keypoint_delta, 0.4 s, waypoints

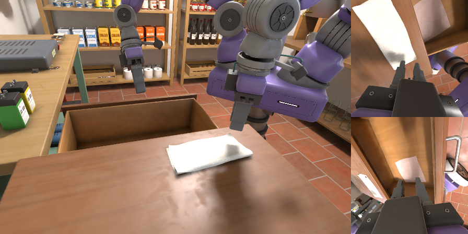R -98 290 607, 24 85 -46, -22 51 83, 31. L 158 255 390, -2 100 2, 25 -1 97, 23. Camera 1137, 3 54 84, 100 -6 0

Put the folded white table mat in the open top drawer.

R550479366496531545496509545 L512502466476499504506501501
